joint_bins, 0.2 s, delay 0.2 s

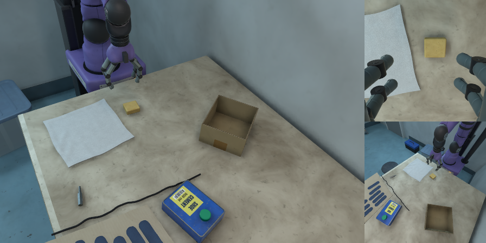R joints 28 -3 20 128 1 55 -92, 369 -37 152, 0 0 -100, 10 99 0, 79, tips 18 -48 147, 18 48 147, -18 48 147, -18 -47 147. Torso joints 380. Camera 1158 -376 801, -55 44 -71, 56 83 8

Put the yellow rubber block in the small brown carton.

123 140 131 132 123 115 141 161 128 128 128 128 128 128 128 128 128 128 128 128 128
